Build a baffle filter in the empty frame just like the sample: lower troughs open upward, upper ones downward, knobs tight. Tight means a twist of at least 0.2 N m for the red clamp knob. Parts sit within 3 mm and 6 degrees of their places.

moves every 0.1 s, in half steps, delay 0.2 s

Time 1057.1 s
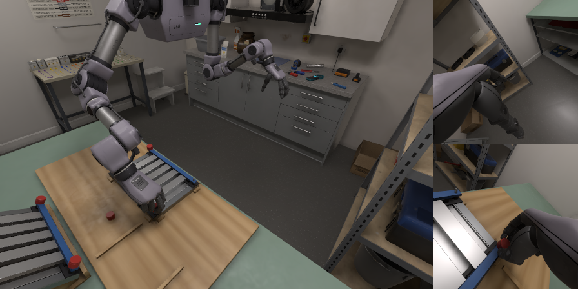C536 R451641357499600500587501451018t514530624i522564626m505563626r489540562l473537556e387573434 L574605506500600500426500567096t515512623i526395624m505394625r484394622l460398603e496596557

R502500500498604500500r500501497l500501498
R502500500498608502500
R502500500500610502500
R502500500500614500500r500501498l500501498
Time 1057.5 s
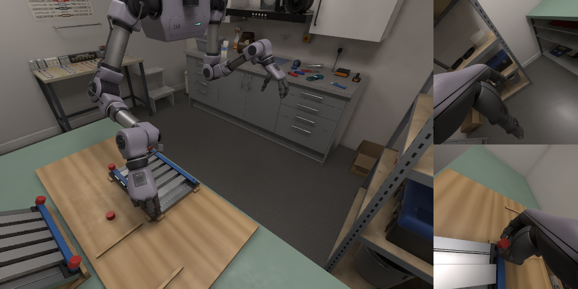C536 R452641357501600501532500405018t515530624i522564626m505563626r488541558l473538554e394584445 L574605506500600500426500567096t515512623i526395624m505394625r484394622l460398603e496596557

R502500498498612502500
R502500498500612502500
R502500500500612502500
R502498500502614502500r500501500l500501500
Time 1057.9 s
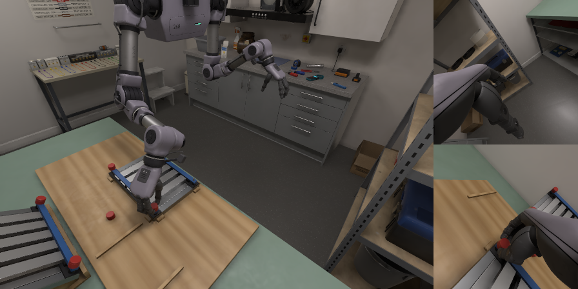C536 R452641357501600500443500418018t515530624i522564626m505563626r488542556l473539551e422589445 L574605506500600500425500567096t515512623i526395624m505394625r484394622l460398603e495596557

R502498500502604502500
R502498500502582502500
R502498500502556502500
R502498500500528502500
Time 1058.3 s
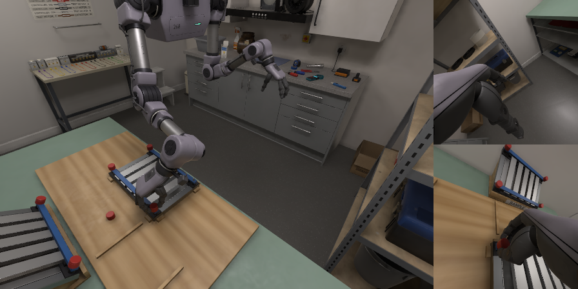C536 R452641357501600499403501474018t515530624i522564626m505563626r488543556l472540551e437584436 L574605506500600500426500567096t515512623i526395624m505394625r484394622l460398603e495596557

hold
hold
hold
R502500500502498500500t501508498i500495498m500495498
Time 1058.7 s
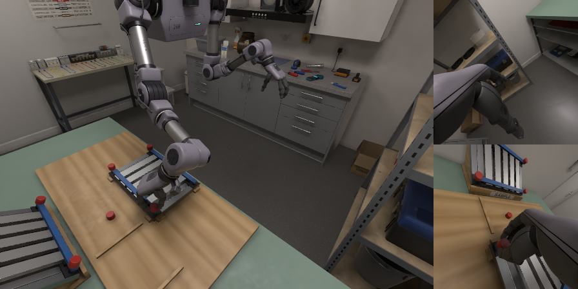C536 R452641357500600499400500500018t515530624i522564626m505563626r488543556l472540551e443579430 L574605506500600500426500567096t515512623i526395624m505394625r484394622l460398603e496596557

R500500500502496500500t500501500i500499500m500499500
R500500500500490500500t500499500i500501500m500501500
R500500500500478500500
R502500500500442498500t500499500i500501500m500501500
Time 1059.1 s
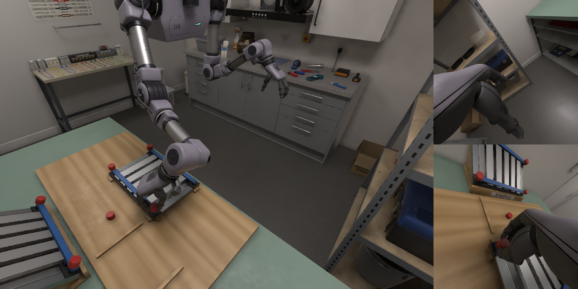C536 R452641357500600500400500498020t515529624i522565626m505564626r488543556l472540551e443579430 L574605506500600500426500567096t515512623i526395624m505394625r484394622l460398603e496596557

R502500500500408498500m500501500
R500502504498392500500t500496500i500504500m500503500
R500500502498390500500t500495500i501506499m500506499r500498504l500499503
R500500502500388500500i500504499m500505499r500499505l501498505
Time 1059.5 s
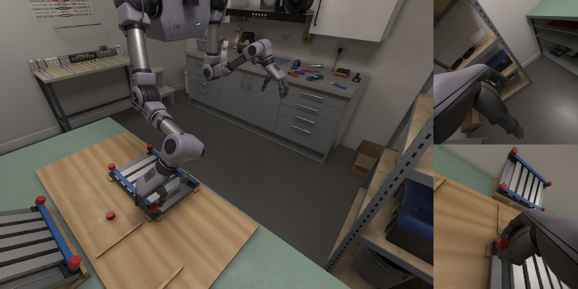C536 R452641357500600500419500441025t515527624i522567626m505567626r488543556l472540551e429588442 L574605506500600500426500567096t515512623i526395624m505394625r484394622l460398603e496596557

R498500500500388500500i500501500m500502499r500499505l501498506
R498500500500390498500r500499505
R498500502500390498500i500499500m500499500r500499505l500500503
R498500502500388498500r500499504
